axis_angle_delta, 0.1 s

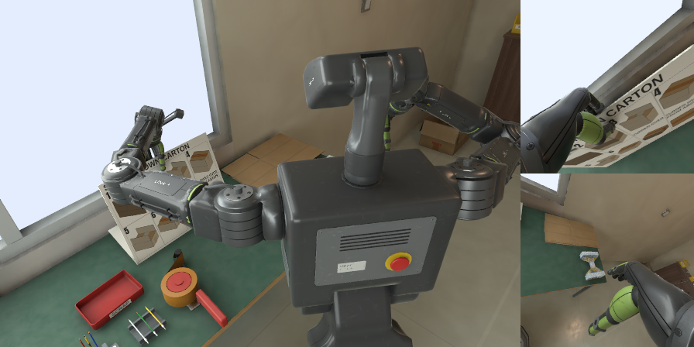R 411 -196 385, 0 0 -100, 100 0 0, 96, tips 15 -12 123, 21 106 124, 4 106 125, -13 107 122, -28 104 102. L 581 485 250, -15 -13 -98, -77 -60 20, 0, tips 15 -36 123, 20 -48 125, 2 -48 126, -13 -53 120, -27 -50 109. Base. Camera -484 206 942, 81 -4 -58, -10 -99 -6

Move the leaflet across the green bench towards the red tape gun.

right position: -0.1 0.0 0.1; rotation: 0.11 -0.99 -0.06 0.1
left position: 0.6 0.6 -1.6; rotation: 0.42 0.91 -0.06 0.7; thumb: 0.3 -2.4 -1.0; index: -0.1 1.6 -0.7; middle: 0.2 0.8 -0.4; ring: 0.0 0.0 0.0; little: 0.0 0.0 -0.1
base: 0.0 0.0 0.0
